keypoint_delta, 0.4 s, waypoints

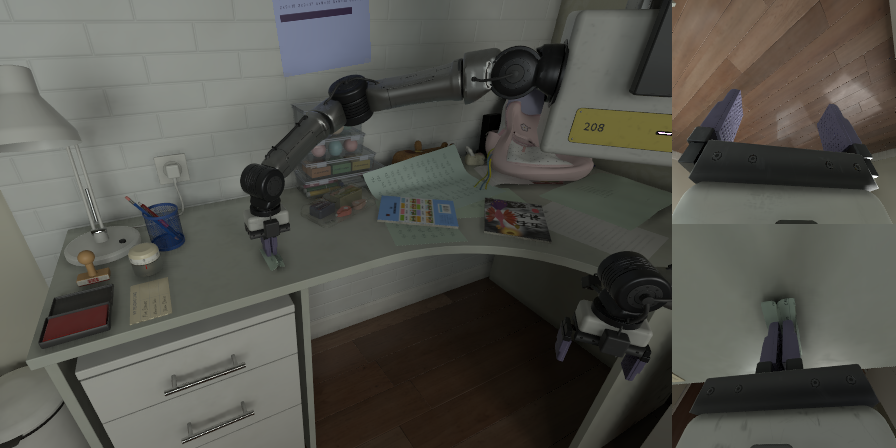R -162 489 747, 0 100 0, 90 0 44, 3. L 462 532 452, 0 100 0, 92 0 -40, 94. Camera 1263, 0 49 87, 100 0 0

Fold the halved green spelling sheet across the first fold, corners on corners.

R500501500472500487528500515 L500500500501500500501500500
